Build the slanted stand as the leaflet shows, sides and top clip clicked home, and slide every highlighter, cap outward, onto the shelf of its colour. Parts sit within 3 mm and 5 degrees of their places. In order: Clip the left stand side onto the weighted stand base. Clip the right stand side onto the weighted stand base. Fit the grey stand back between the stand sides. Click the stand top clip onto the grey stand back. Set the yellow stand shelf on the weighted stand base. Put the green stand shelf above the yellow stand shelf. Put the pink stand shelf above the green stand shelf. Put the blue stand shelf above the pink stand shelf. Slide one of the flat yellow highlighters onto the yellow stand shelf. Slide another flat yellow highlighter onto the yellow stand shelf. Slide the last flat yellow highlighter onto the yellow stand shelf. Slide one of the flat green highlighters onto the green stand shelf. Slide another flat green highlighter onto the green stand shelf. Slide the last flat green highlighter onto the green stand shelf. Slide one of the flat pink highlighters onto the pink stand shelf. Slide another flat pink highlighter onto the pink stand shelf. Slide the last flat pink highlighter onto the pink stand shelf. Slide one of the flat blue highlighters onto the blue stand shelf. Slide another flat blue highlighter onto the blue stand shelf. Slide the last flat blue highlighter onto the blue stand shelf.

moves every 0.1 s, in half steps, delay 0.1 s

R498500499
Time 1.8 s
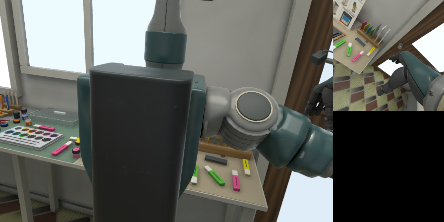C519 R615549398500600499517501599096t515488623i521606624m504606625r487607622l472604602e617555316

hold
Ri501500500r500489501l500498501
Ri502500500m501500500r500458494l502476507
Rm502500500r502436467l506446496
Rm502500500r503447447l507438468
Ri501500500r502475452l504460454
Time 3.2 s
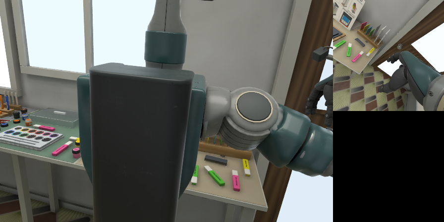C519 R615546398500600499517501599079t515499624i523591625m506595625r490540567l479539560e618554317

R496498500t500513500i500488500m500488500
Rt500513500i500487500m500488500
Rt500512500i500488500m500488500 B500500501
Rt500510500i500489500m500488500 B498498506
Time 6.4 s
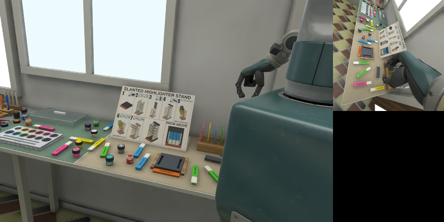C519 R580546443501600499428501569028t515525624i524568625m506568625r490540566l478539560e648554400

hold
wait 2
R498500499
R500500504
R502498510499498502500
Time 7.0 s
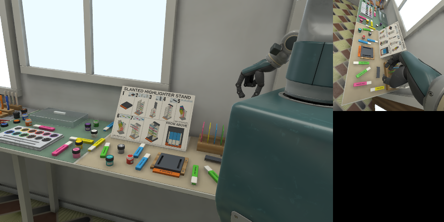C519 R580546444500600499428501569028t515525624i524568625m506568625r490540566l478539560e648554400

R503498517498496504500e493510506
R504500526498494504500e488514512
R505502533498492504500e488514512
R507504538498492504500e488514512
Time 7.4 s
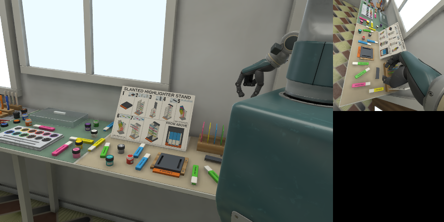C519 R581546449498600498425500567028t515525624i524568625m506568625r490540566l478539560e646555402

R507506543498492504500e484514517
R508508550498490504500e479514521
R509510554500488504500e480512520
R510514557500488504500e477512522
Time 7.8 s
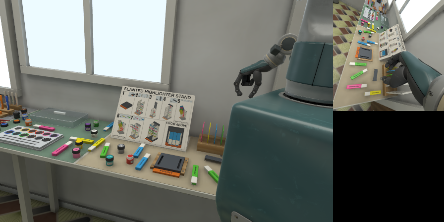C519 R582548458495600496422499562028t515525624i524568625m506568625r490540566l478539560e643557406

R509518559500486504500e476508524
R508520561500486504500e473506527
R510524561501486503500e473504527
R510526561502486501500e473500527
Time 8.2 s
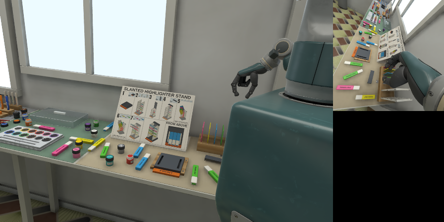C519 R584553473492600494415497552028t515525624i524568625m506568625r490540566l478539560e637559413

R511526560502486501500e473496527
R514526557502486501500e473492527
R516528553503486499500e473492525
R517526549505488498500e476488524
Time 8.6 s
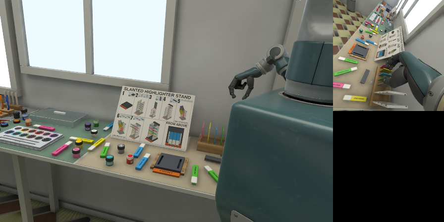C519 R586558485492599493410496544028t515525624i524568625m506568625r490540566l478539560e632558417

R519526546505488498500e477486522
R523524541505488498500e479482521
R525524537503490497500e480480520
R527522532504492495500e482482516
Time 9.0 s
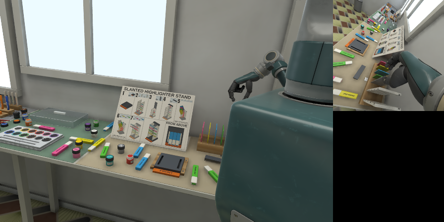C519 R591565497495600495406496534028t515525624i524568625m506568625r490540566l478539560e626554423

R528520526504492495500
R528516521503492497500
R528514517503494497500
R526512511504496495500
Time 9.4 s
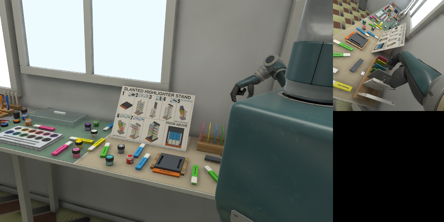C519 R597569504497600497404498528028t515525624i524568625m506568625r490540566l478539560e623550426

R524512506503496497500
R523510504503496497500
R517508501e498486504
R512504499503498499500
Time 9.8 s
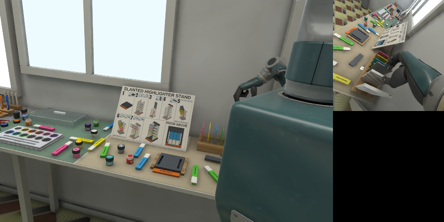C519 R602572506500600499403500525028t515525624i524568625m506568625r490540566l478539560e623547427

R509500495
R502500495
hold
hold
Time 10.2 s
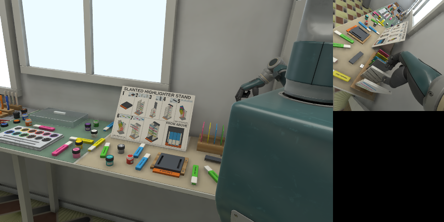C519 R604572507500600500403500524028t515525624i524568625m506568625r490540566l478539560e623547427

hold
hold
R499502493
R498522495
R496542494501498498500
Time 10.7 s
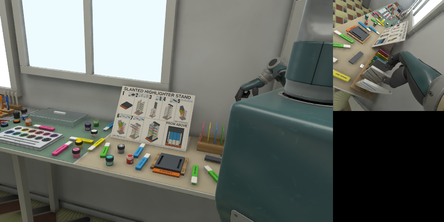C519 R604573507500600500403500524028t515525624i524568625m506568625r490540566l478539560e623547427

R498548495
R498542495
R499524493
hold
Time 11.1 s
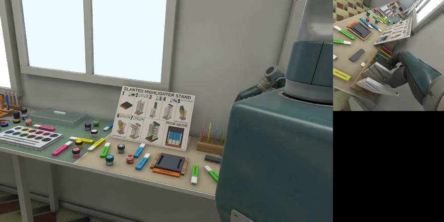C519 R603583507500600500403500523028t515525624i524568625m506568625r490540566l478539560e624551425

hold
Rt500503500i500498500m500497500
Rt500505500i500496500m500495500
R501500494
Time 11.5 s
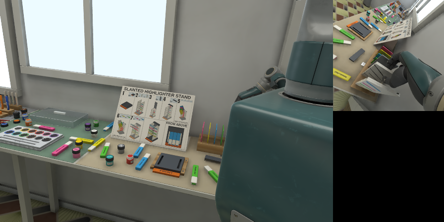C519 R603583507500600500403500523023t515528624i524566625m506566625r490540566l478539560e624551425

Rt500504500i500496500m500495500
Rt500504500i500496500m500495500
Ri500496500m500495500
R499498493t500504500i500496500m500495500
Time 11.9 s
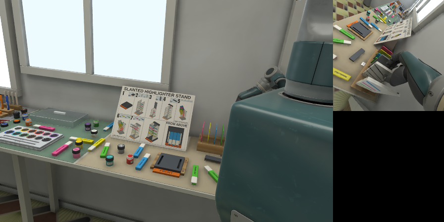C519 R603583507501600500403500523013t515532624i524561625m506559625r490540566l478539560e624551425

Rt500504500i500496500m500495500
Rt500504500i500496500m500495500
Rt500504500i500495500m500495500
Rt500499500i500495500m500500499
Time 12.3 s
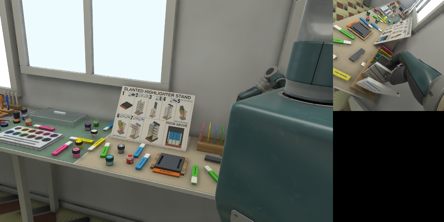C519 R603583507500600500403500523006t515535625i524557625m506556626r490540566l478539560e624551425

Ri500495500
Rt501510497i499496498m500494497r500500499
Rt503531487i497489494m499485493r500500497l501500498
Rt506546474i495481490m498478488
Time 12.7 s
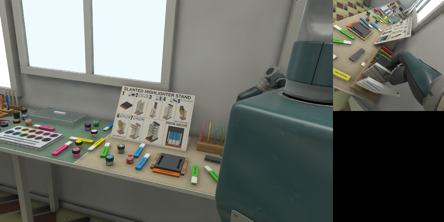C519 R603583507501600500403501523003t515536624i524554625m506554625r490540565l478539560e624551425

Rt508549468i494477487m498476484r500500497l501501497
Rt508547469r500500497l501500497
Rm498475484r500500497
Rr500500497l500500498
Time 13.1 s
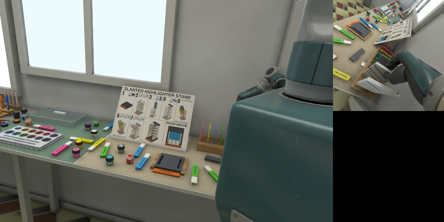C519 R603583507500600500403500523001t516538624i524554625m506554625r490540562l479539556e624551425

Rr500500497l500500498
hold
Rr500501497l500501498
hold
R501482494
R501452492t507546470r500501499l500501498
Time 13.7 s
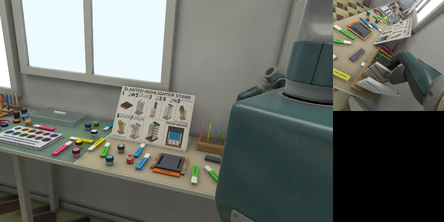C519 R603583507500600500403500523001t516538624i524554625m506554625r490541558l478540553e623551426

R497426481500502500500
R491414465498502499500
R486430452496502498500i494477488m498475483r500501499l500501499
R480458447496502498500e523510482
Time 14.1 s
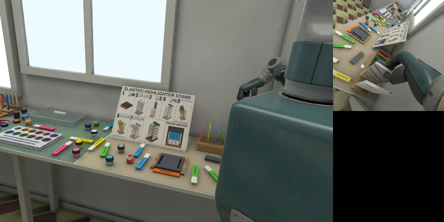C519 R603570505501600499403501524001t515538624i524554625m506554625r490541557l478541551e625547425

R477480448496502498500e512534483
R478486451496504500500e506538487
R479486449496504500500e506534487
R467486437495504498500e509532484
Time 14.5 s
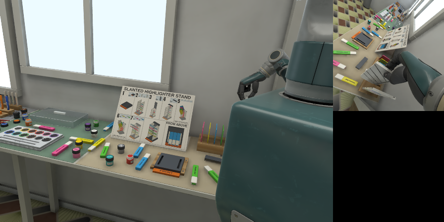C519 R598563493502600497404502527001t516538624i524554625m506554625r490542556l478542551e629554421

R441488417493504497500e512538477
R415494411493506497500e506538481
R396502425493506497500e497526492
R381508447
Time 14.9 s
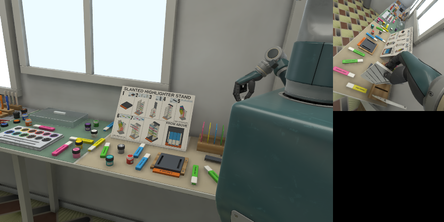C519 R584562477504600493405506530001t516538624i524554625m506554625r490542556l478542551e630562417

R373512465
R374510479502500501500
R380510488505500502500
R386508491506498505500e472472529
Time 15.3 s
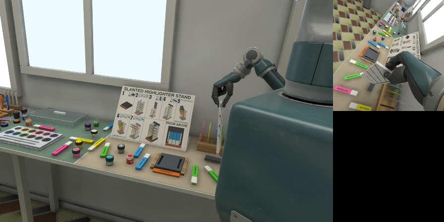C519 R561564470505600491405508531001t516538624i524554625m506554625r490542556l478542551e629558420

R390510492506498505500e445506535
R385510492507498503500
R378512489509496504500
R373512485511494505500t506545470m498474482r499501500
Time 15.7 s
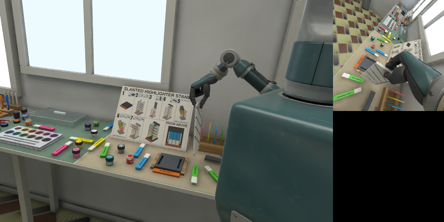C519 R533567468503600497404504529001t516538624i524554625m506554625r490542556l478542551e612559429

R380518479511494505500
R391524473512494503500
R423530476510496502500
R455532484505498502500
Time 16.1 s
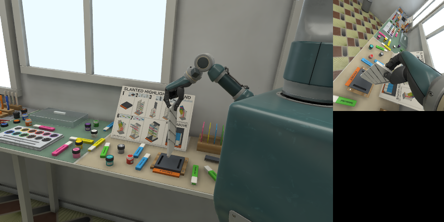C519 R508572464501600505403500524001t516538624i524554625m506554625r490543556l478542551e596566432

R482522492
R494510495
hold
hold
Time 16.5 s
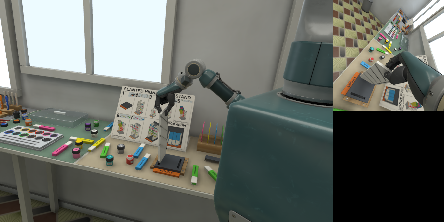C519 R504576463500600506403499524001t516538624i524554625m506554625r490543556l478542551e595568432

hold
hold
hold
R501496494
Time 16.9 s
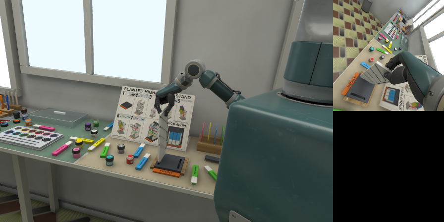C519 R504576463500600506403498524001t516538624i524554625m506554625r490543556l478542551e595568432

hold
hold
hold
R502502496502496501500t506545471m498474481
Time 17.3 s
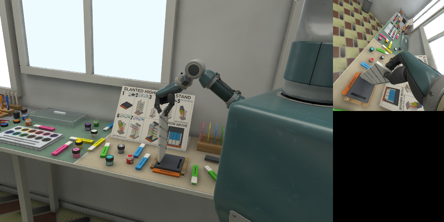C519 R504576463500600506403499524001t516538624i524554625m506554625r490543556l478542551e595568432

R502506496504494502500
R501508498504494502500
R501506498503494503500
R501504498503494503500
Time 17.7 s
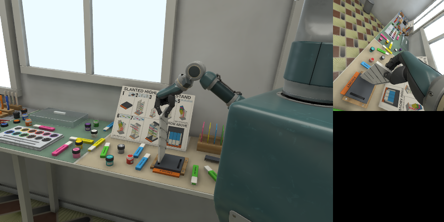C519 R504578463498600508402497520001t516538624i524554625m506553625r490543556l478542551e596569431

hold
R500498496
hold
R499498497
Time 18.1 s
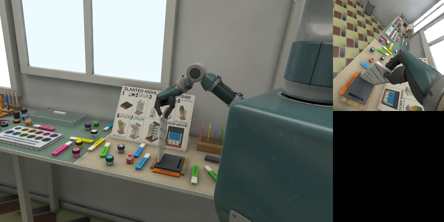C519 R504579463497600509402496518001t516538624i524554625m506553625r490543556l478542551e597569431

hold
hold
R501498494
hold
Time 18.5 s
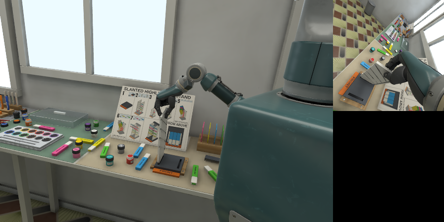C519 R504579463497600509402496518001t516538624i524554625m506553625r490543556l478542551e597569431

R501502494
R500506496
R501506494t505544472m498473481
R500502491
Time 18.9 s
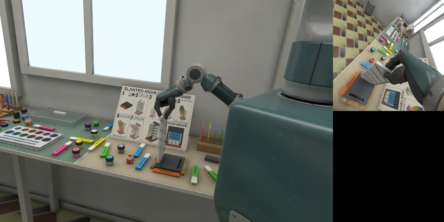C519 R504580462497600509402495518001t516538624i524554625m506553625r490543556l478542551e597569430

R499504493
R500508496
R499508497
hold
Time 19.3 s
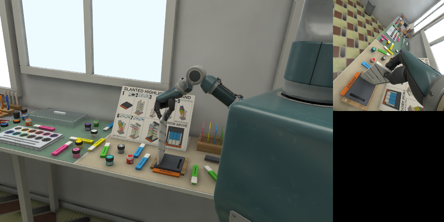C519 R504581462497600508402496518001t515538624i524554625m506553625r490543556l478542551e598570430

hold
hold
R503500508496500500500
R505506518490498502500
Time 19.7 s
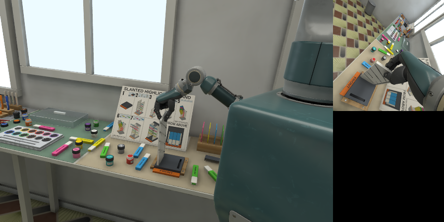C519 R504582462497600508402496518001t515538624i524554625m506553625r490543556l478542551e598570430

R505512518490498502500
R503516512495500502500
R501522503
R501532498499500497500
